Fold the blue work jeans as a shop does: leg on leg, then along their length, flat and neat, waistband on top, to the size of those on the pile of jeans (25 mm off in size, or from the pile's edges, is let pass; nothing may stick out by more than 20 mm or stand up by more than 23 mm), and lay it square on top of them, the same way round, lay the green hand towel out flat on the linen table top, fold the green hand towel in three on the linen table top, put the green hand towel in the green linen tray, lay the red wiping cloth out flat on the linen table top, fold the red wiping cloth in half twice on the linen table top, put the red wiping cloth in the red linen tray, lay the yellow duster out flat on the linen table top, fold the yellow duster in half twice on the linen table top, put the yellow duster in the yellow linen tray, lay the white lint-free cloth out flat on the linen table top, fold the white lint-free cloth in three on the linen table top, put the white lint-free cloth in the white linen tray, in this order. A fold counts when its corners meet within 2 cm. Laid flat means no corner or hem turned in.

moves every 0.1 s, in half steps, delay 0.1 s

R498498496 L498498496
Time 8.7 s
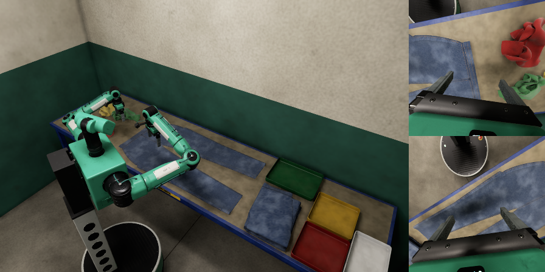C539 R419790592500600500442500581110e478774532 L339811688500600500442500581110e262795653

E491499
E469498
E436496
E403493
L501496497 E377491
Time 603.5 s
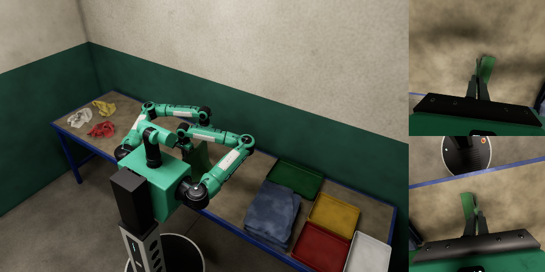C539 R467807572500600499418501558006e554756542 L498807616501600500582499442004e407761636

R476534514 L474532515
R474530515 L474532515
R474530515 L476532514
R474530515 L476530514
R476532514 L476530514
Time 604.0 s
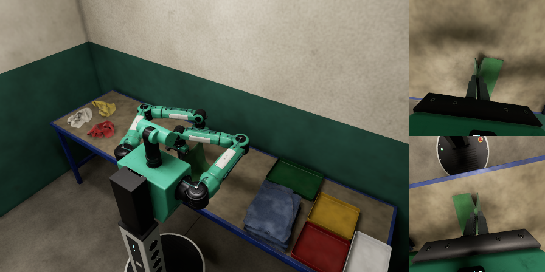C539 R460816576500600499418500558006e548760548 L491817621501600500582499442004e399766638

R476532514 L476532514
R476532514 L474532515
R476532514 L476532514
R477530513 L477530513
R481524508 L482524510e486508500
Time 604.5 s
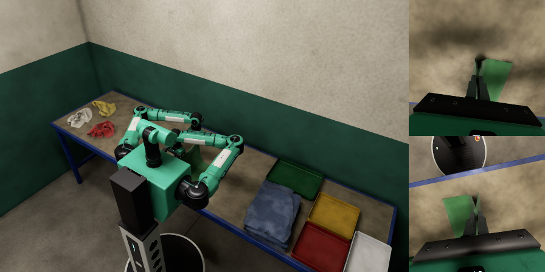C539 R453826581500600499418501558006e541766553 L484826625501600500582499442004e392772639

R487518506 L487518506
R494508502 L494508502
hold
R501498497 L501498497
hold
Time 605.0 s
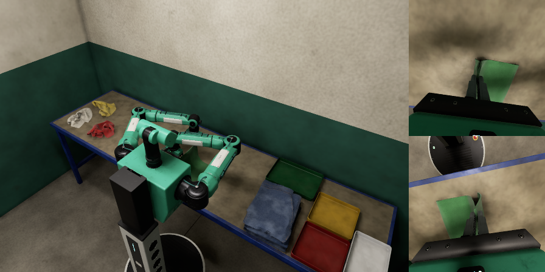C539 R450830583500600499418500558006e538768555 L481830627501600500582499442004e389773639

hold
hold
L502496499
R502498496 L503496498
hold
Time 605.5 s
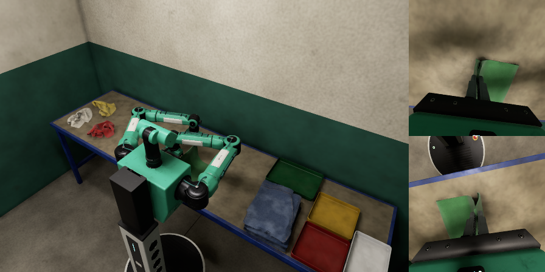C539 R450830583500600499418500558006e538769555 L481830628501600500582499442004e389773639

hold
hold
hold
R510486490e512486492 L510486490
R522472482 L522474482
R532462476 L531462474
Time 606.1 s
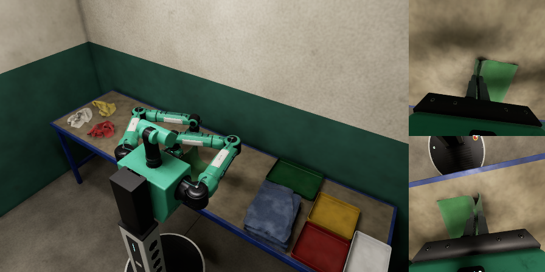C539 R451829583500600499418500558006e539767555 L482829627501600500582499442004e390773639

R538456471 L537454469
R540454470 L539452468e547472494
R540454470 L540452470
R537452469 L538450471
R539452468 L537452469
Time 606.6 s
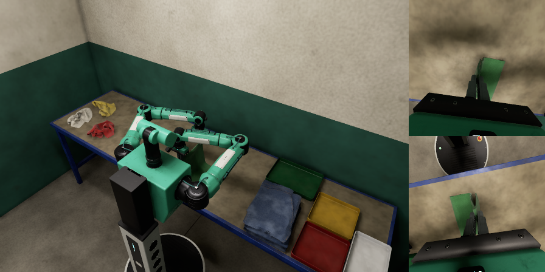C539 R461818576500600500418500558006e549760547 L492818620501600500582499442004e400767638

R542454469 L538452471
R541456467 L542454469
R539456468 L541454467
R542456469 L542456466e551472482
R543458468 L542458466e551472479
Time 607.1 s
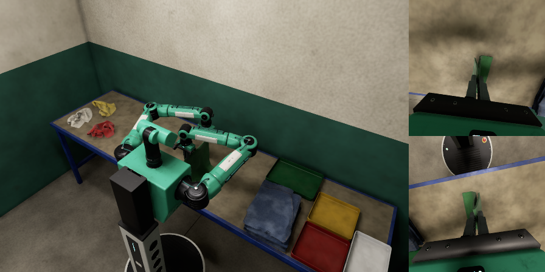C539 R472806568500600500418500558006e559755538 L503806612500600500582499442004e413761634

R545460467 L543458468e552476476
R544462465 L545460467e552480477
R542460466 L544460465e552478474
R542462466 L544460465
R543464468 L542462466
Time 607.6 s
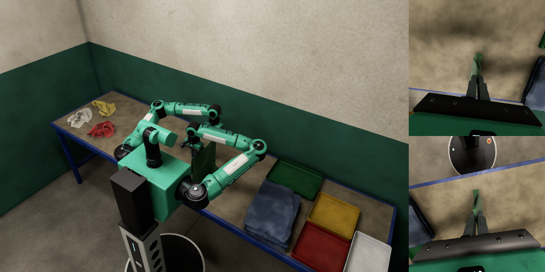C539 R484795560500600500418500558006e569750524 L515795604500600500582499442004e426753628

R543460468 L542460466
R542460466 L542462466
R544464465 L543466468
R544470465 L543472468e547482463
R537486472 L536486471e539488468
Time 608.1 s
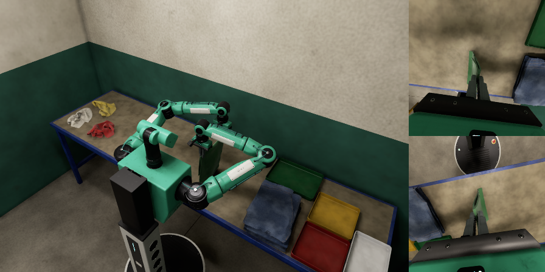C539 R496785551500600500418500558006e577748509 L527785595500600500582500442004e439748620

R525498480 L524498479e529498478
R510502490 L510502490e516502489
R501500497
L496498501
hold
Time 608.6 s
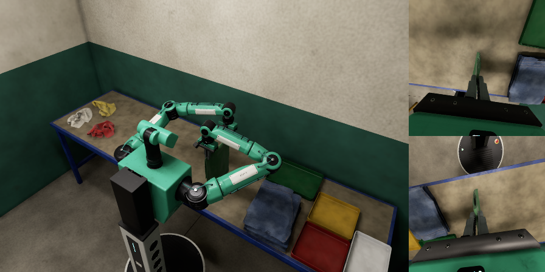C539 R503784546500600500418500558006e580749501 L534784590500600500582500442004e445746615

hold
hold
R496498501 L494498499
hold
hold
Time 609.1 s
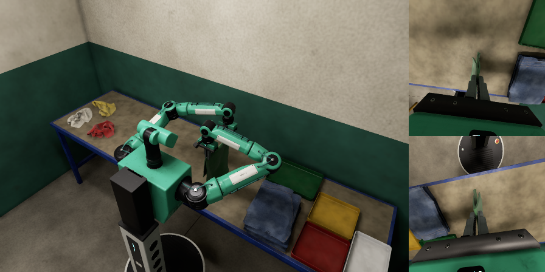C539 R503784546500600500418500558006e580749501 L534784590500600500582500442004e445746615

hold
hold
R488504504 L489504505
R480510509 L479510512
R471514518 L469512519
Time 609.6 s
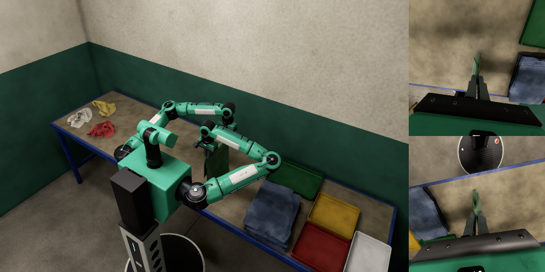C539 R502784547500600500418500558006e580749502 L533784591500600500582500442004e444747616

R465512524 L466512521
R464510525 L464508522
R464506522 L463504523
R461504522 L461504524
R461502524 L461504524e466504521
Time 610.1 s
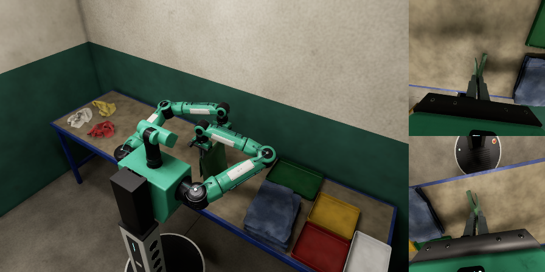C539 R494788553500600499418500558006e575749513 L525787597501600500582499442004e436749622

R461502524 L462504526e466502518
R463504523 L463502523e466504518
R463506523 L463502523e466508518
R463504523 L464504522e468508517
R464506522 L464508522e468510517
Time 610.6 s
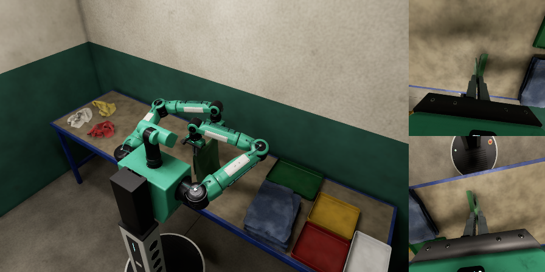C539 R484789559500600499418500558006e568747524 L515789603501600500582499442004e426750627

R464506522 L464506522e469508514
R464510522 L464508522
R466510521 L466510521
R466512521 L466512521
R466514521 L466514521
